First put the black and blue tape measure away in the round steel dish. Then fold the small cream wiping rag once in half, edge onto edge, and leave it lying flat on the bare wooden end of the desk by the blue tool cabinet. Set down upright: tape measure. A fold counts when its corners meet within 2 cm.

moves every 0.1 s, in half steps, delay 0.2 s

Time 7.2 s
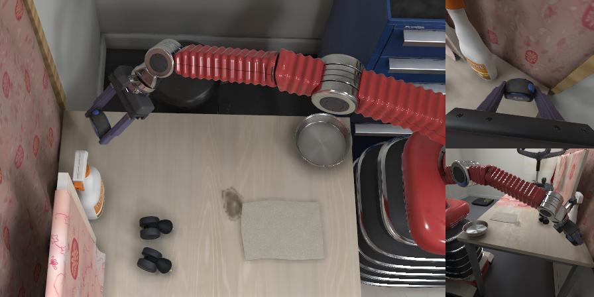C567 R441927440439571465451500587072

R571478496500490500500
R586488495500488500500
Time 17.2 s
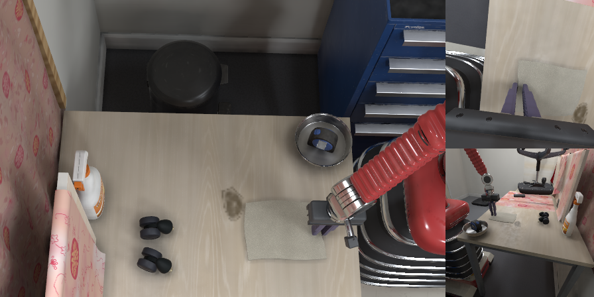C567 R580948380490599500401490498009

R500504500
R500502500
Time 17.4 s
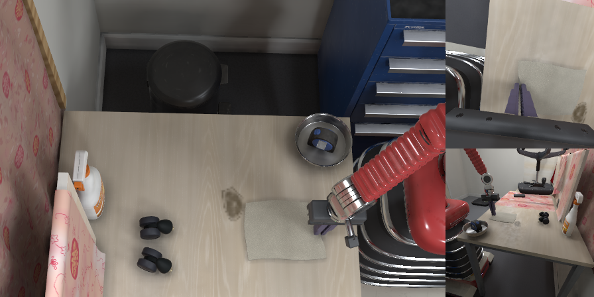C567 R580948380490599500401490498006

hold
hold
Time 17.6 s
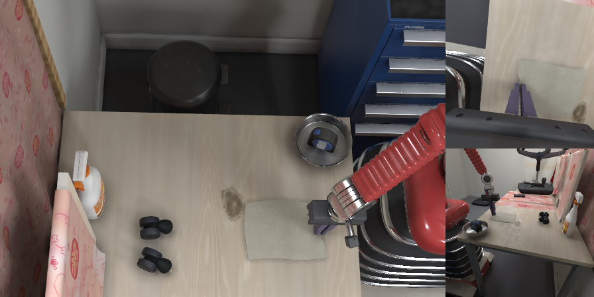C567 R580947380489599500401489498005

R501502498
R491486497499500497500
R478466497498500493500
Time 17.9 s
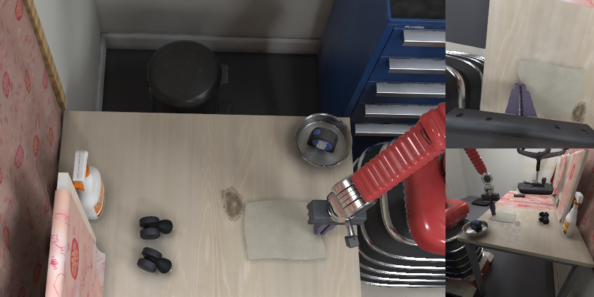C567 R580947380489599500401489498005

R463446498499500489500
R447430501499500489500
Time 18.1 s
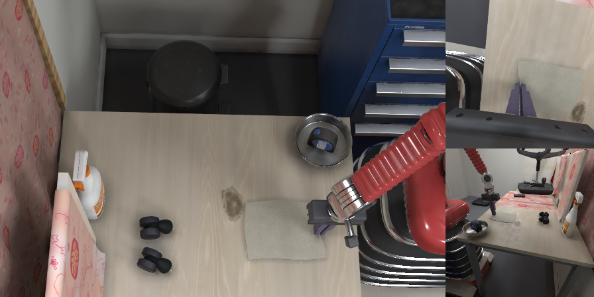C567 R578945379490600500400490498003

R432432501499500489500
R422446501501500492500
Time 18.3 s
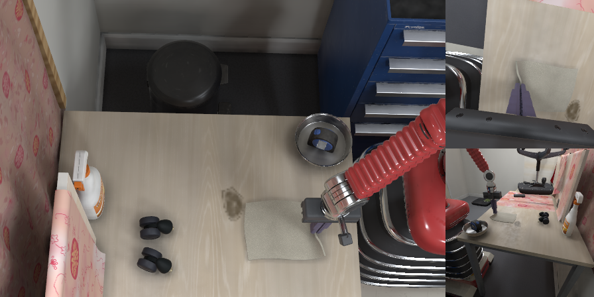C567 R574939379494600500400494498003

R415468501501500492500
R413488503500500494500
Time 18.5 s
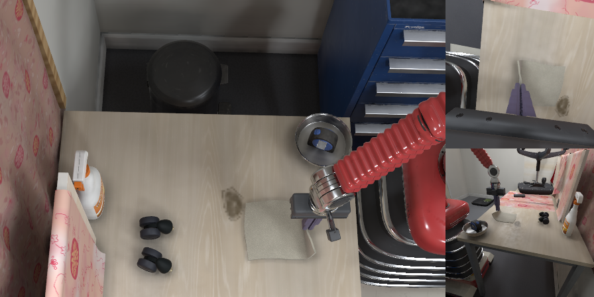C567 R566933379498600499400498498003

R412508498501500492500
R417524496502500488500
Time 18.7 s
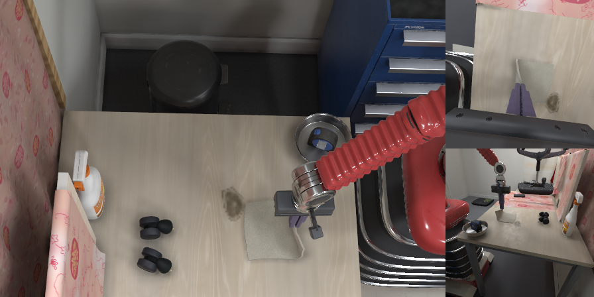C567 R557930380501600499400501498003

R432542494501500484500
R451550494501500479500
